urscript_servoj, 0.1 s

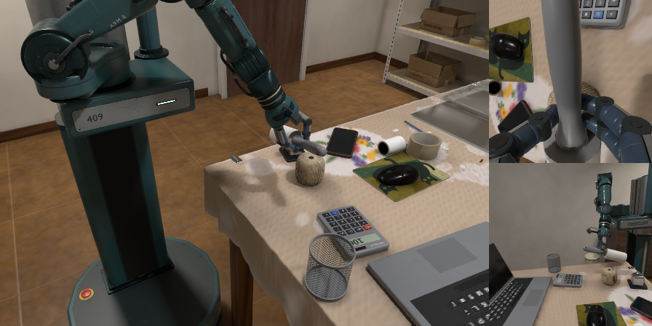R joints 34 -110 51 97 89 -8 78, 321 373 145, 27 47 -84, 1 -87 -49, 11, tips 0 -13 121, 10 11 122, -10 13 123. Torso joints 731. Camera 898 -113 596, -72 41 -56, 50 87 0
servoj([0.5933, -1.9251, 0.8859, 1.6986, 1.5618, -0.1473, 1.3552])
rq_move(228)
set_thumb([0.000, -0.013, 0.121])
set_index([0.010, 0.011, 0.122])
set_middle([-0.010, 0.013, 0.123])
set_torso([0.731])

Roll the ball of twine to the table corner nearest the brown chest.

servoj([0.4056, -1.8000, 0.8624, 1.6842, 1.6700, -0.3381, 1.3548])
rq_move(255)
set_thumb([0.000, 0.014, 0.104])
set_index([0.010, -0.012, 0.111])
set_middle([-0.010, -0.011, 0.110])
